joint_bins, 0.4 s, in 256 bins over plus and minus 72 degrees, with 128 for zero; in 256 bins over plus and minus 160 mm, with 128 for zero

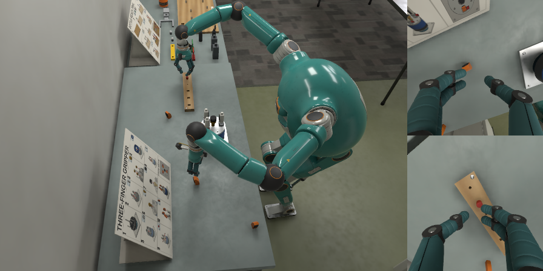R joints 142 77 -123 76 -58 74 45, 595 -368 76, -1 6 -100, -88 47 3, 21, tips 0 -20 146, 12 18 147, -12 18 147. L joints 101 71 -49 87 -88 104 -76, 573 285 105, -1 -6 -100, -43 -90 6, 32, tips 0 25 145, 12 -24 147, -12 -24 147. Torso joints 333. Base. Camera 613 998 1153, -6 -64 -77, -100 9 0

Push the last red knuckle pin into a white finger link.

128 128 128 128 128 128 128 43 128 128 128 128 128 128 128 128 128 126 129 125 126 123 126 68 66 128 128 128 128 128 128 128 128 128 128 128 128 128
